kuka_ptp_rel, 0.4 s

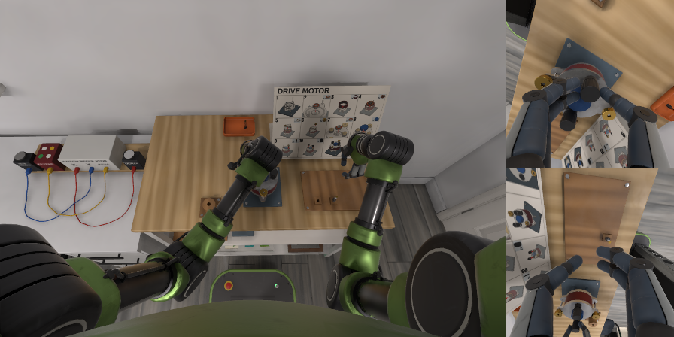R joints 18 -2 121 19 -83 153, 477 -314 1041, 0 0 -100, -98 -22 0, 20, tips 0 -19 145, 12 18 146, -12 18 147. L joints -36 8 101 -34 -88 -122, 487 -1 992, 0 -1 -100, 90 44 -1, 28, tips 0 23 145, 12 -22 147, -12 -22 146. Torso joints 769. Base. Head 0 62. Camera 98 -1 1755, 47 0 -88, 0 -100 0

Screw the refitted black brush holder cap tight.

R: GRIP(20.0)
L: PTP_REL {A1 -0.09, A2 0.16, A3 -0.33, A4 -0.66, A5 -0.61, A6 0.75}
L: GRIP(27.7)
